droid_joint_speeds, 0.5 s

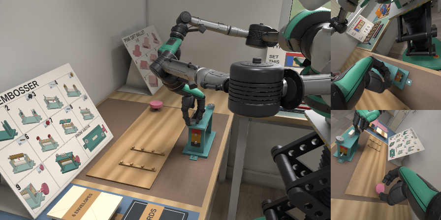R joints 70 67 -45 86 104 -78 -47, 552 -340 913, 0 1 -100, 50 87 1, 28, tips 15 25 124, 23 69 126, 6 68 126, -10 40 66, -21 39 60. L joints 104 25 -98 83 129 -78 -86, 459 -4 863, 1 -1 -100, 74 67 0, 14, tips 15 -31 125, 24 -60 126, 6 -60 125, -10 -41 61, -22 -40 56. Torso joints 180. Base. Camera 459 859 1295, 9 -90 -42, -99 -10 1

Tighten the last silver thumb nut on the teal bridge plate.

[0.00, 0.00, 0.00, 0.00, 0.00, 0.00, 0.00, 0.71, 0.000, 0.000, 0.000, 0.000, 0.000, 0.000, 0.000, 0.000, 0.000, 0.000, 0.000, 0.000, 0.000, 0.000, 0.000, 0.04, -0.63, -0.09, -0.53, -0.30, -0.99, -1.65, 1.00, 0.001, -0.003, -0.001, -0.001, -0.002, 0.001, 0.000, -0.002, 0.001, 0.000, 0.000, 0.002, 0.001, 0.002, 0.003, 0.000, 0.000, 0.000, 0.000]
